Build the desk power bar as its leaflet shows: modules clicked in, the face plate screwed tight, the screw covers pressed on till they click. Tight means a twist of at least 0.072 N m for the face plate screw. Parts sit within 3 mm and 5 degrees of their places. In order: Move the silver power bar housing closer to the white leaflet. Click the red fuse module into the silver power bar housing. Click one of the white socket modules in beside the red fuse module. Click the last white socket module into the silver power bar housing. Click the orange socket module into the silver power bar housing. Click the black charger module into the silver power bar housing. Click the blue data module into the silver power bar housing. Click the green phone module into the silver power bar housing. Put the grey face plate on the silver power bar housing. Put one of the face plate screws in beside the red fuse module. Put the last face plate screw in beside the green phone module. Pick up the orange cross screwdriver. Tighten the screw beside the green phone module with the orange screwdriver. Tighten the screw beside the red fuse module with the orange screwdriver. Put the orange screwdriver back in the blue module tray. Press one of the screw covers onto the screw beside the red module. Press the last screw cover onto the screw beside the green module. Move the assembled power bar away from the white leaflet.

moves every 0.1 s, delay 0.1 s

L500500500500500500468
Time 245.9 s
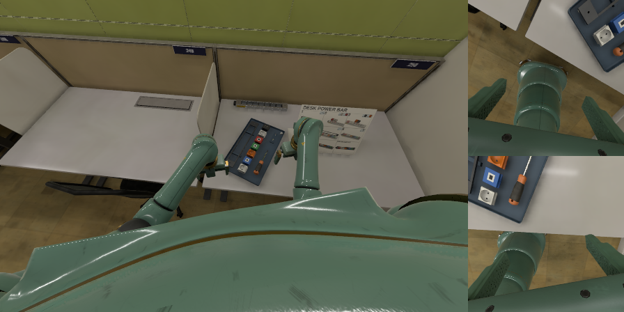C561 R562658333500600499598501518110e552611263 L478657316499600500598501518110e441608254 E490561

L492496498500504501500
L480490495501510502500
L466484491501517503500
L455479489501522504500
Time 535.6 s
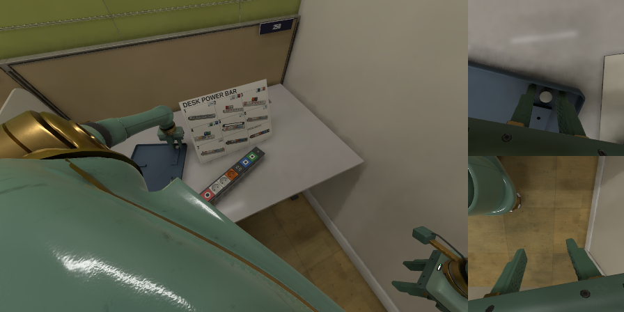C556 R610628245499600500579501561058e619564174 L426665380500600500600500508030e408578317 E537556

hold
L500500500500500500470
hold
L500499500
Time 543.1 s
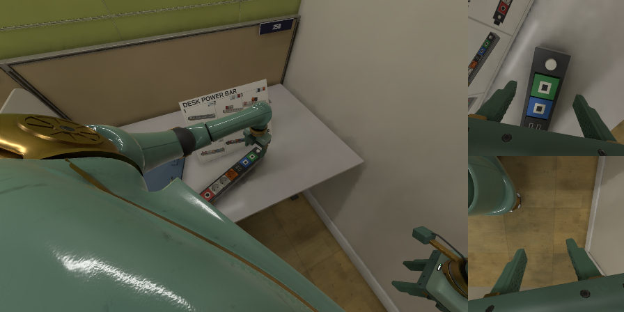C556 R610628245499600500579501561058e619564174 L522646359501600501570500429082e460591325 E537556

L464503464
L464503464
L464503465
L468503469
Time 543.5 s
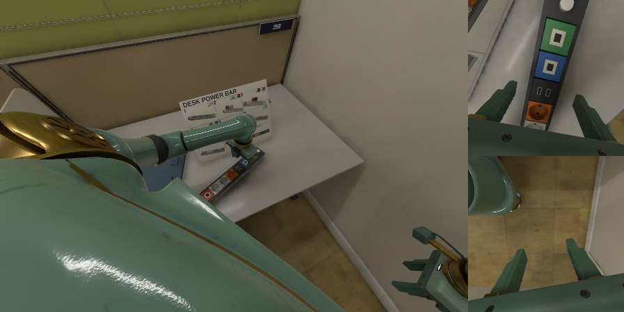C556 R610628245499600500579501561058e619564174 L507647343501600501570500429082e440594321 E537556

L475503475
L484502484
hold
hold
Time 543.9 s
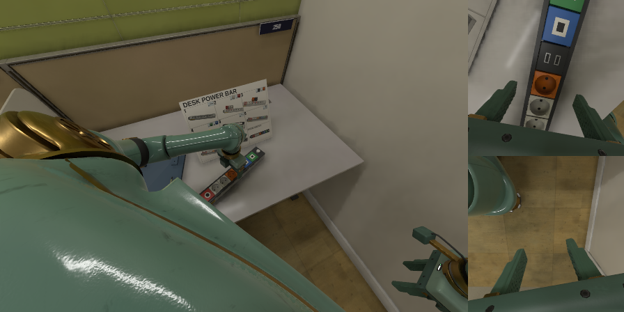C556 R610628245499600500579501561058e619564174 L498648335501600500570500429082e428593317 E537556

L500502500
L499511500
L499521500500500501500
L499524499
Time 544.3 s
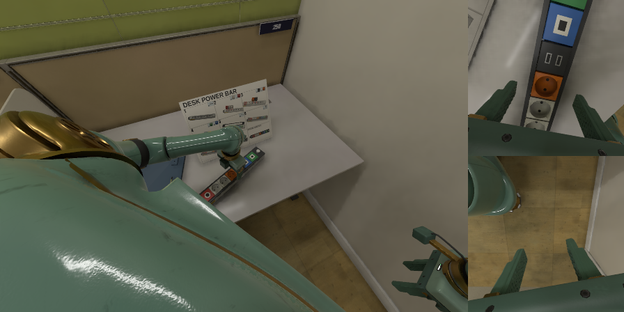C556 R610628245499600500579501561058e619564174 L498651335500600500570500429082e428593317 E537556

L500523499
L500521500
L500519500
L499513499
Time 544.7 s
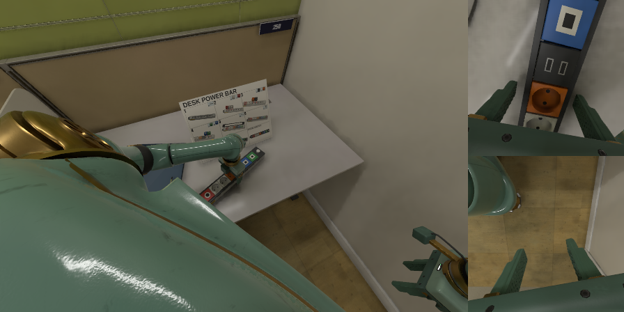C556 R610628245499600500579501561058e619564174 L498661335499600500570500429082e430596313 E537556

L500507499
L500503500
hold
hold
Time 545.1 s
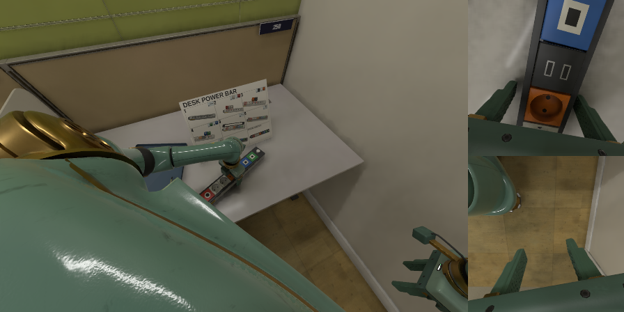C556 R610628245499600500579501561058e619564174 L498664335499600500570500429082e431598312 E537556

L500499500500500500460
L500499500500500500460
L500499500500500500460
L499500500500500500490
L499500500500500500490
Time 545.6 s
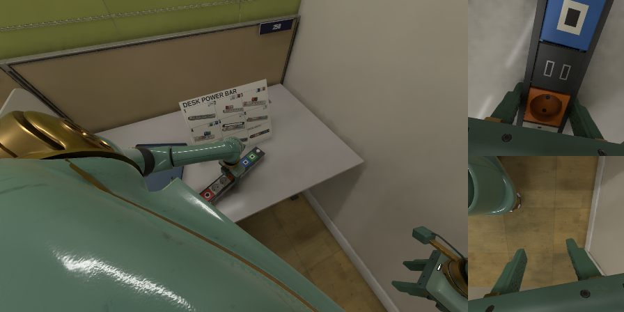C556 R610628245499600500579501561058e619564174 L498664335499600500570500429060e430598312 E537556

L499500500500500500490
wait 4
L499493500
L499487500
L501480501
L502478500
L501475500501500499500e497496503
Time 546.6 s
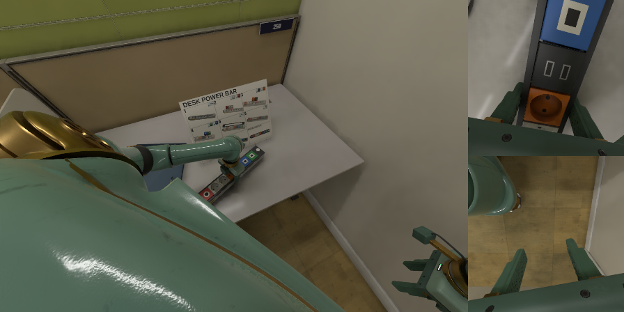C556 R610628245499600500579501561058e619564174 L498661334499600499570500429060e430596313 E537556

L500477500e497497502
L500486500e499498502
Le500499502
hold
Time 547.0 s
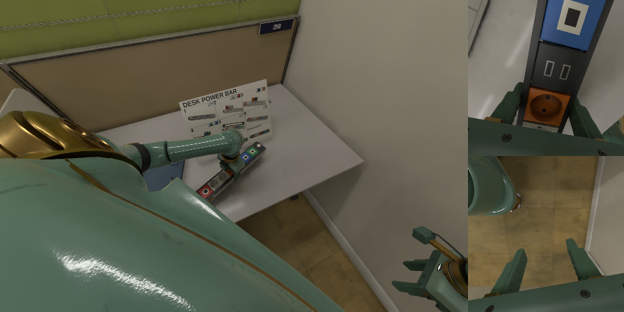C556 R610628245499600500579501561058e619564174 L498654335500600500570500429060e429595314 E537556

hold
hold
L497486502500502500500
L494475505500504500500
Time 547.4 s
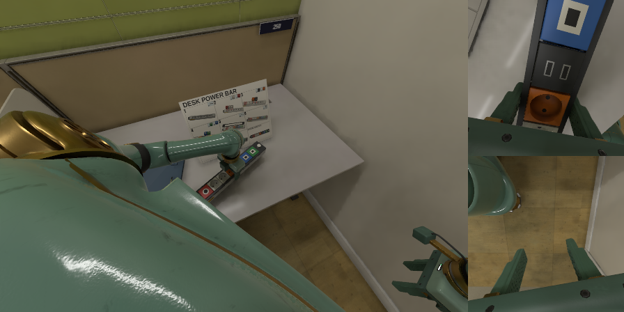C556 R610628245499600500579501561058e619564174 L498654334500600500570500429060e428595314 E537556

L492466510500505500500
L490461511500506500500
L489457513501507500500
L489456513501508499500
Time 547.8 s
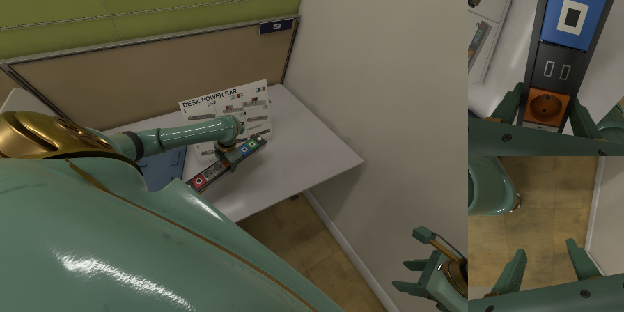C556 R610628245499600500579501561058e619564174 L494640338499600499564500423060e425589319 E537556

L489456513500508499500
L488456513500508499500
L487457514501507499500
L485457514501507500500
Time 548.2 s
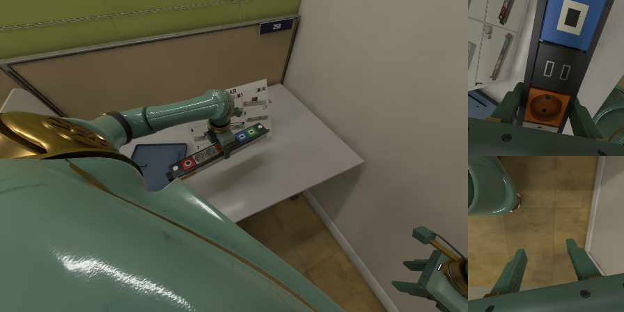C556 R610628245499600500579501561058e619564174 L489623344500600499553499415060e420578326 E537556

L483458514501508500500e487475507
L481459516501508499500e485476503
L478462517501506499500e483473502
L476463518500503500500e482471502
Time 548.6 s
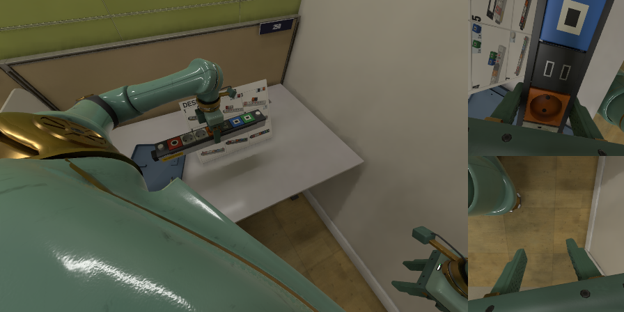C556 R610628245499600500579501561058e619564174 L481607350500600500542500409060e414567330 E537556

L474465519e482471500
L473466519501498500500e482471497
L470468519501497500500e481471494
L469471519501496501500e482472493
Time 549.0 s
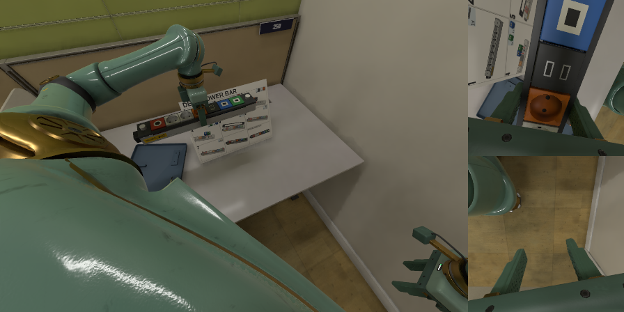C556 R610628245499600500579501561058e619564173 L470594358500600499541499409060e406555329 E537556

L468474519500497501500
L467475520500497500500
L466476519501497500500
L464477518501496502500
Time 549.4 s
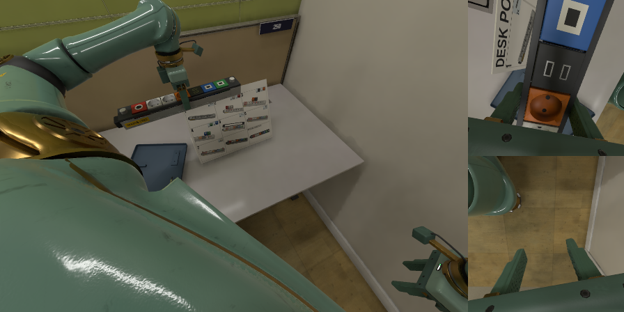C556 R610628245499600500579501561058e619564173 L456584367501600500544499410060e399544325 E537556

L463479518500496502500
L463481518500496501500
L461483517
L460486515500497502500
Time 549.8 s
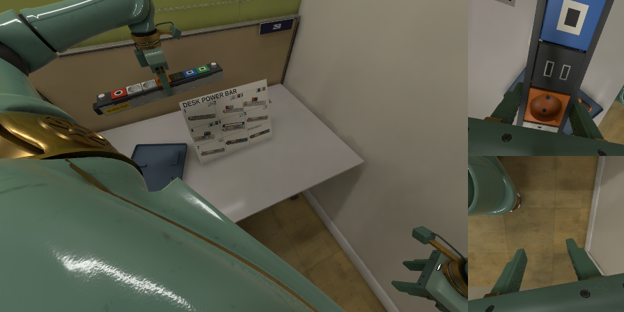C556 R610628245499600500579501561058e619564173 L441578376501600500548499413060e395532321 E537556

L459489514
L459492514500499501500
L459495513500501501500
L458498512500502502500
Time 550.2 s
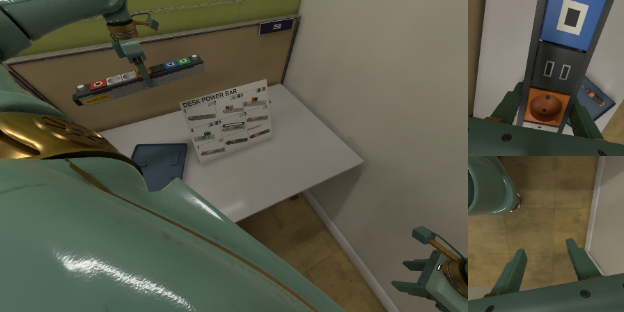C556 R610628245499600500579501561058e619564174 L423575383501600500549500413060e393525318 E537556

L459501510500502502500
L459504509500501502500
L459506508500501502500
L460508507499502502500
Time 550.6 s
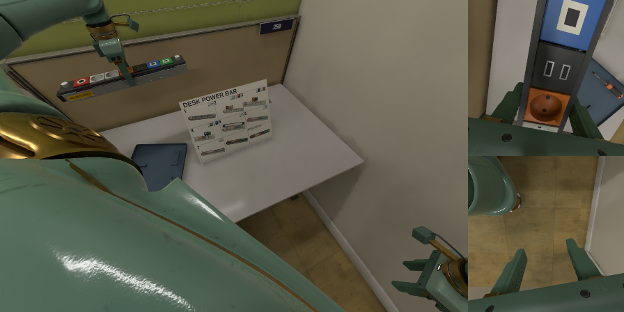C556 R610628245499600500579501561058e619564174 L405578389500600501545500411060e392525317 E537556

L461508507499502501500
L464507507500501501500
L470505505500501502500
L479503502
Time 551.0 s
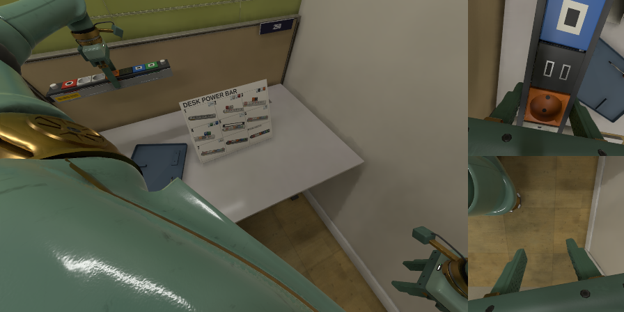C556 R610628245500600500579501561058e619564173 L389583393501600501541500409060e394530320 E537556

L490500500
hold
hold
hold
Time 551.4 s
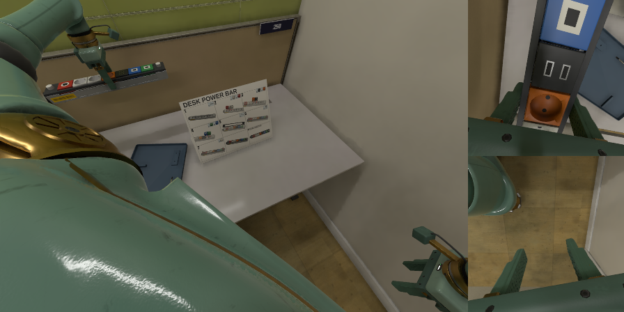C556 R610628245500600500579501561058e619564173 L384585394500600500541500409060e396534322 E537556

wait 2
L501494497
L501494496500501500500
L501494496
hold
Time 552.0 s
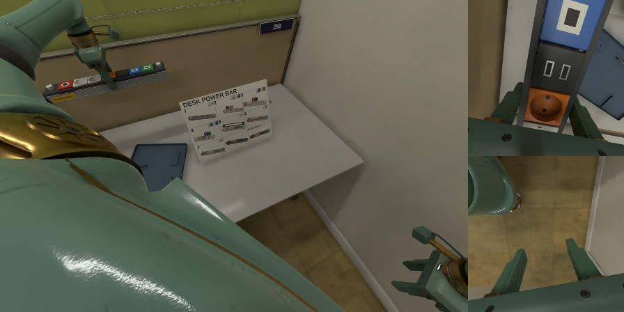C556 R610628245500600500579501561058e619564173 L385584393500600500540500409060e395534322 E537556

hold
hold
hold
R501502499 L501497498
R501508499e502505501 L501502498e500506500
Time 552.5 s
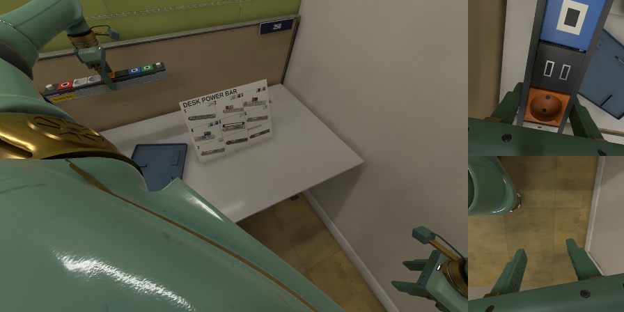C556 R610628245500600500579501561058e619564174 L385585393500600500540500408060e395533321 E537556

R500514498e503510501 L501508498e500510500
R500519498e504515501 L501513498e500512500
R501522499e503518502 L500517498499500501500e500512500
R501526499e503520502 L500520498e501513501
